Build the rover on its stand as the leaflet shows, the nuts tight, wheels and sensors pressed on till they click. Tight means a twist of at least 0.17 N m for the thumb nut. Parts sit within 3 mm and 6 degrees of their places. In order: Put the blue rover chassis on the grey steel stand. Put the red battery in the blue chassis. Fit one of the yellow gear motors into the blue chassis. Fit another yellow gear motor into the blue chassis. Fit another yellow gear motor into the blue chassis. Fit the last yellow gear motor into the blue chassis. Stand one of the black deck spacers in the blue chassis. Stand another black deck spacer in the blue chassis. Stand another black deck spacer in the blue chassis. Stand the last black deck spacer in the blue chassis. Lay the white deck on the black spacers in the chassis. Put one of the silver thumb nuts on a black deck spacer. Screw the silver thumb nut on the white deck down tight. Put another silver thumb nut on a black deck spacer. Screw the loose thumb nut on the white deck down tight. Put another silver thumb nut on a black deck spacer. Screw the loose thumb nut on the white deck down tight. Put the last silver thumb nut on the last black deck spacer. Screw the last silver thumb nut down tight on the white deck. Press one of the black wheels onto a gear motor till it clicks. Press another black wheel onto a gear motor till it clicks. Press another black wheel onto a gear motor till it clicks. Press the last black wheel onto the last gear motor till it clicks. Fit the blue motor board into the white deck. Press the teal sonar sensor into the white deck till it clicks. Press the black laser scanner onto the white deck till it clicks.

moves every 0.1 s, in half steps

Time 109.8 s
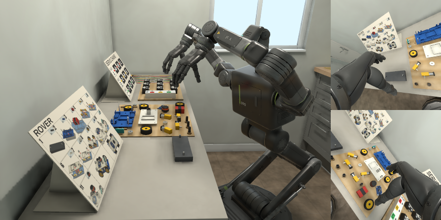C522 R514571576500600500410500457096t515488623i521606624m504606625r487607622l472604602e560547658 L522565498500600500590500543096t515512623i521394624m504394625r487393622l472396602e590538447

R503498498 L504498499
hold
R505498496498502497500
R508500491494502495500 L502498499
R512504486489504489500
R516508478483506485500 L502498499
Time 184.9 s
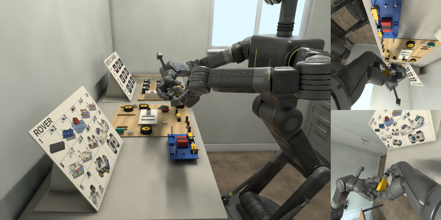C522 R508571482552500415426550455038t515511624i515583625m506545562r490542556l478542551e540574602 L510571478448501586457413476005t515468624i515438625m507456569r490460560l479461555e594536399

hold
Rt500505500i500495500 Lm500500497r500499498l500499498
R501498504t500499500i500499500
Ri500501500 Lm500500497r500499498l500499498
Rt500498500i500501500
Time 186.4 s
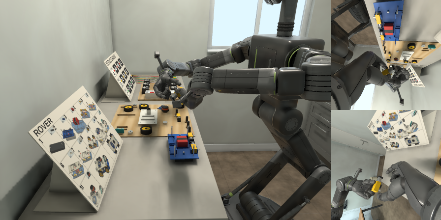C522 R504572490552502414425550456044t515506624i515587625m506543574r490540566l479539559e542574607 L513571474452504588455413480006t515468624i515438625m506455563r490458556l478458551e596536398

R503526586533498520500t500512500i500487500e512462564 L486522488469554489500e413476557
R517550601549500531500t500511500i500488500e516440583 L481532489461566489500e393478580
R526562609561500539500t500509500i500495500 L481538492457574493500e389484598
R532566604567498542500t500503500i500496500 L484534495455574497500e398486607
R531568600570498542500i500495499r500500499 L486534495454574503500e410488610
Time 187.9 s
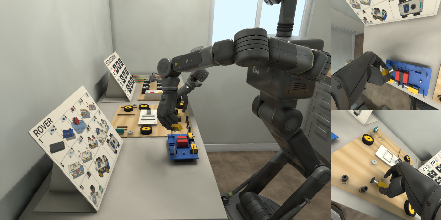C522 R517619552500600499400500497018t515523625i515570626m506543574r490540566l479539560e552560632 L507601466541590511563463568006t515468624i515438625m506455563r490458556l478458551e564521433

L502540493496572544500
L504546492501572544500
L504548492507570542500e548546418
R502500499 L505544491511560537500e550552421
L504536492510548530500
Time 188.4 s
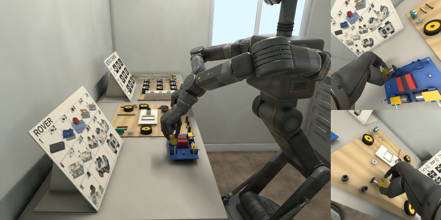C522 R517619552500600499400500497018t515523624i515570626m506543574r490540566l479539560e552560631 L506611465511599497597490522006t515468624i515438625m506455563r490458556l478458551e574527416

L502522493506528518500
L502508496503512508500
hold
hold
hold
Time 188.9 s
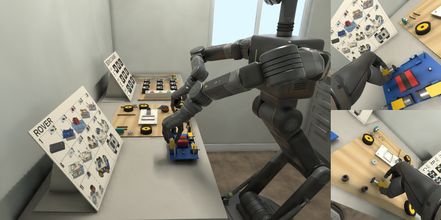C522 R517620552500600499400500497018t515523624i515570626m506543574r490540566l479539560e552560631 L506615464500600500600500504006t515468624i515438625m506455563r490458556l478458551e578530412

hold
hold
R502498496 L502498496
hold
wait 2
L504504502500502500500
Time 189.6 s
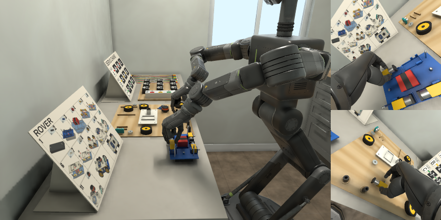C522 R517620551500600499400500497018t515523624i515570626m506543574r490540566l479539560e551560631 L506615463500600500600500505006t515468624i515438625m506455563r490458556l478458551e578530412

L505510504500504500500
hold
L503504500
L502508499
L502516499
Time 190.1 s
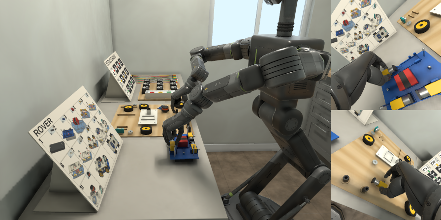C522 R517620551500600499400500497018t515523624i515570626m506543574r490540566l479539560e551560631 L506618463500600500600500503006t515468624i515438625m506455563r490458556l478458551e578532412

L503520500
L503520500
hold
hold
L503500500
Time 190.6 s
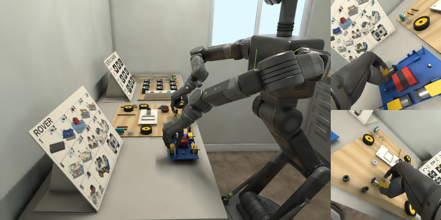C522 R517620551500600499400500497018t515523624i515570626m506543574r490540566l479539560e551560631 L506621463500600500600500503006t515468624i515438625m506455563r490458556l478458551e577535412

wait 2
Lt501495499i501504499
L502498499t501500500i500501500
Lt500501500i500499500
Lt500502500i500498500
Lt500502500i500498500
Lt500502500i500497500
Lt500504500m500500502r500501501l500501501
Li500498500m500501505r500503503
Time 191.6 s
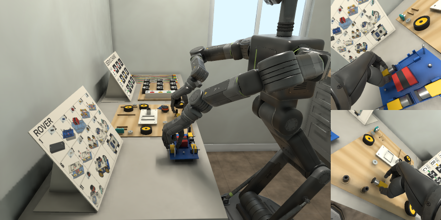C522 R517620551500600499400500497018t515523624i515570626m506543574r490540566l479539560e551560631 L506622463500600500600500503012t515472625i515434625m506455563r490458556l478459551e577535412

Lm500501504r500502506l501502505
L501496502i500499500m500501507l501501504
hold
Lm500500505r500500502l500500502
L503498500r500500502
Lm500499502r500500502l500500502
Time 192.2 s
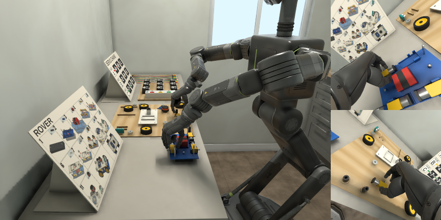C522 R517620551500600499400500497018t515523624i515570626m506543574r490540566l479539560e551560631 L506621464500600500600500503014t515474624i516432625m506457573r490460563l478461557e577535412

Lr500500502
R503506500 Lr500500502l500500502
R503524500 Lr500500502
R502536499502502499500t500506500i500494500 Ll501500501
R502536499 Ll501500501
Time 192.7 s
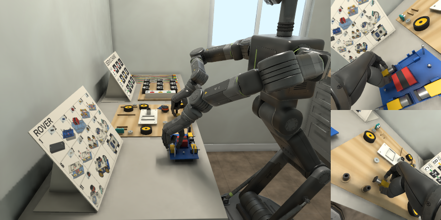C522 R517624551501600500400501497016t515525624i515569626m506543574r490540566l479539560e551562630 L506621464500600500600500503015t515474624i516432625m506456574r490460566l478461559e577535412

R503524500i500494500
R503510500t500505500i500494500
Ri500494500
Rt500504500i501494500
Rt500503499i501495499m500500499r500500499l500500499
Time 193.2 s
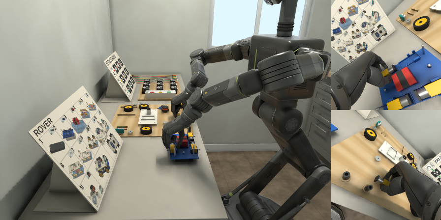C522 R517627551501600500400501497007t515530625i516561627m506543574r490540566l479539560e552564630 L506621464500600500600500503015t515474624i516432625m506456574r490460566l479461560e577535412

Rt500508498i501492497m500500497r500500497l500500498
Rt500509497i501491496l501500497
Rt501511497i501490497m500500497r500500497
R503490500m500500497r500500497l501501497
R502476499m500500497r500500497
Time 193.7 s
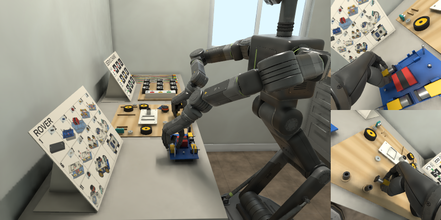C522 R517626551501600500400501497006t515531624i515560626m506544570r490540562l479540556e552564630 L506621464500600500600500503015t515474624i516432625m506456574r490460566l479461560e577535412

R500472500m500500497r500500497l500500498
Rm500500497r500500497l500500498
R503492500
Rm500500497r500501497l500501498
hold
